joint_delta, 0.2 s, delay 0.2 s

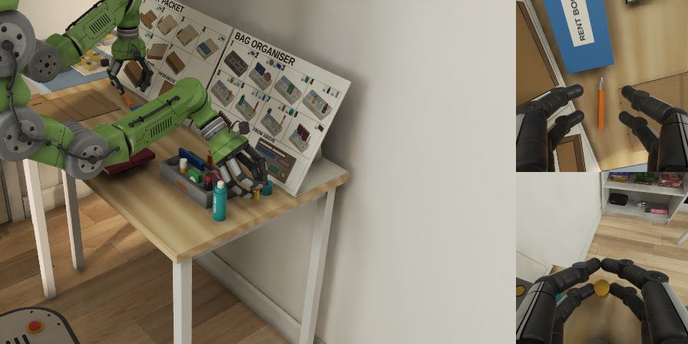R joints -14 2 40 58 97 108 -47, 595 -261 63, 31 -70 -65, -92 -39 -1, 0, tips 18 -8 144, 18 6 143, -18 16 146, -18 -17 146. L joints 17 19 28 66 119 150 93, 558 342 70, 0 -1 -100, -99 15 0, 45, tips 18 30 146, 18 -30 146, -18 -31 147, -18 30 147. Torso joints 637. Base. Camera -134 -1261 878, 50 69 -53, 83 -56 6

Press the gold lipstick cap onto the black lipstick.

R500499508502494511488500t500500500i500499500m500489496r500510496 L500500500500500500500501t500500500i500500500m500500500r500501500 B500500500
